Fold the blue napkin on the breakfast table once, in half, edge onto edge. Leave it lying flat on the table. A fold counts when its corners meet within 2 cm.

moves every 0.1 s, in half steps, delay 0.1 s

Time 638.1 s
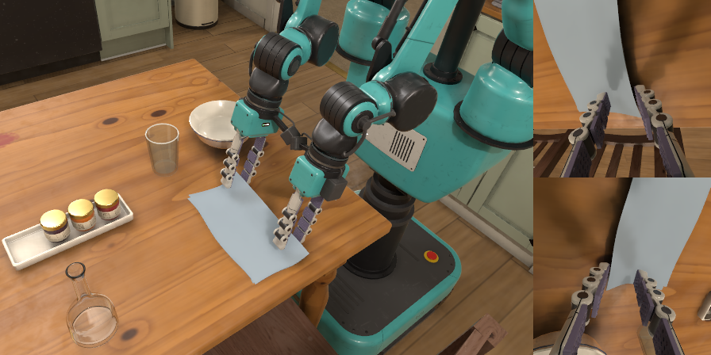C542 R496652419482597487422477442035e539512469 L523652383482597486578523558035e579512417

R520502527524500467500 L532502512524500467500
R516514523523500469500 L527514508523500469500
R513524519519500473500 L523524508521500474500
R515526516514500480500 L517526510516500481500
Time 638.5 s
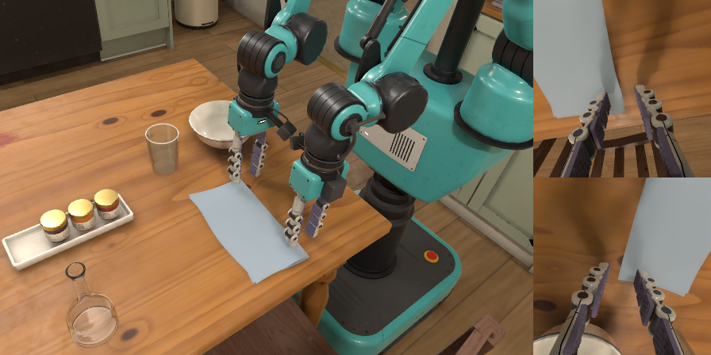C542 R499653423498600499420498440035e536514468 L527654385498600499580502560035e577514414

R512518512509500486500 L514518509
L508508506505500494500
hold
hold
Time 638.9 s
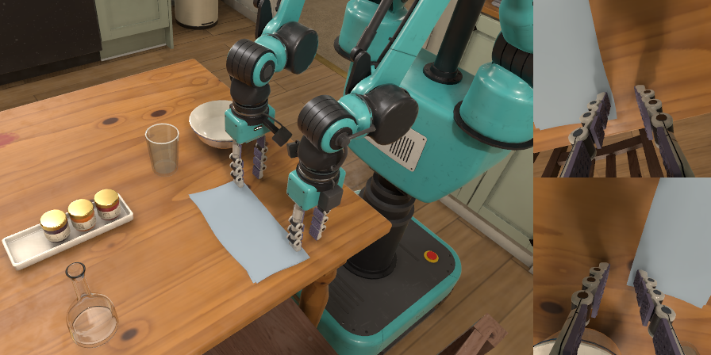C542 R501656424504600503420505441035e534516467 L529656386504600503580495560035e575516412

hold
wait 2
R506470505499500502505 L506472505497500501505
R512442508497500505525 L511442510496500505525
R518408513497500507500 L518408513495500506500
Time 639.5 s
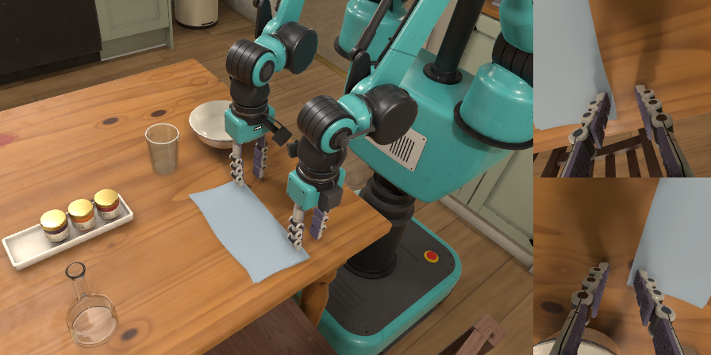C542 R501654425504600503420505441035e536513469 L529654386504600503580496560036e578514414

R520388518494500508540 L524388515495500506537
R518380517496500505529 L523380513
R515382516497500503515 L519382511498500504518
R511396514 L515396507
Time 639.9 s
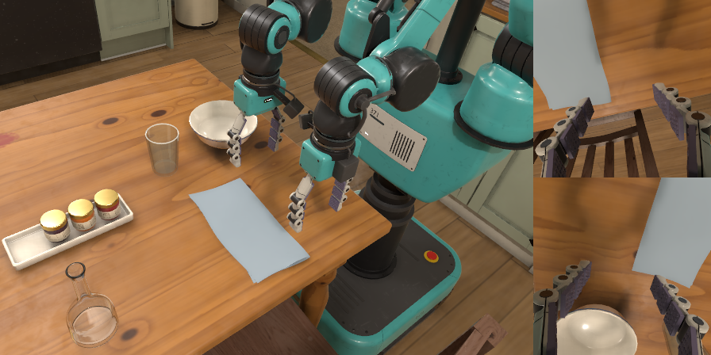C542 R504637427500600500420501440083e547503482 L532637388501600500580499560082e593503423

R508416512 L514416504499500502500
R505446509 L510446502
R502470505
hold
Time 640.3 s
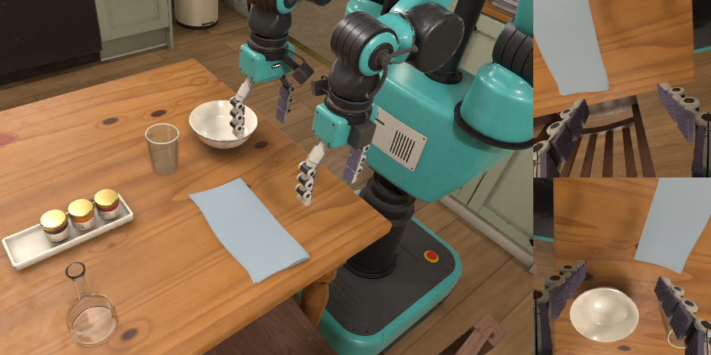C542 R505625429500600500420500440090e553499490 L534625389500600500580500560090e602499428

R502494501
hold
hold
L502496501
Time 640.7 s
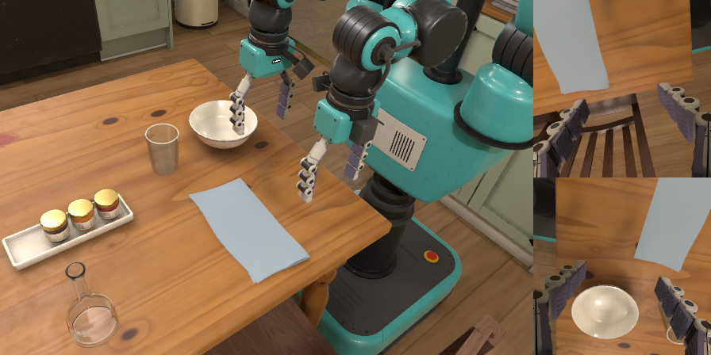C542 R505624429500600500420500440090e554498491 L534625388500600500580500560090e602498428

hold
hold
hold
hold
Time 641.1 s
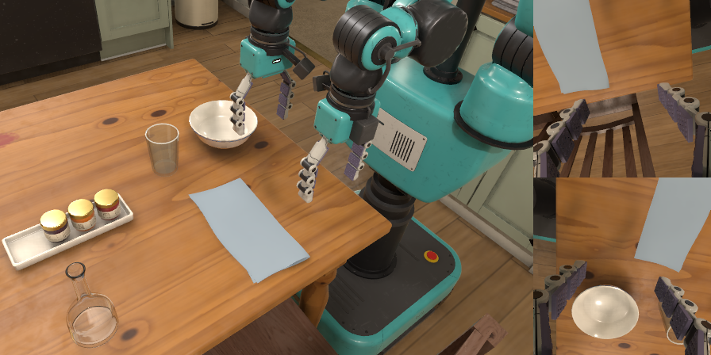C542 R505624429500600500420500440090e554498491 L534625388500600500580500560090e602498428

hold
hold
hold
hold
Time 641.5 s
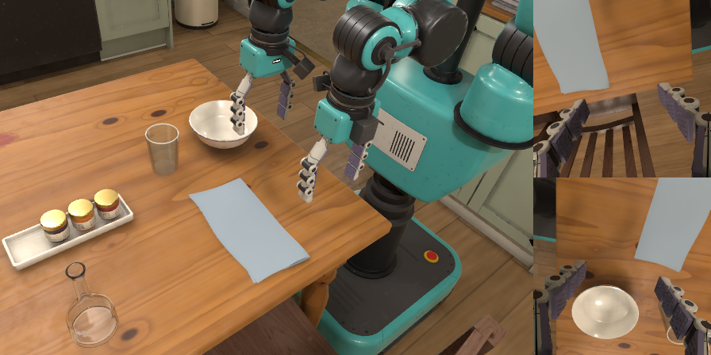C542 R505624429500600500420500440090e554498491 L534625388500600500580500560090e602498428

done
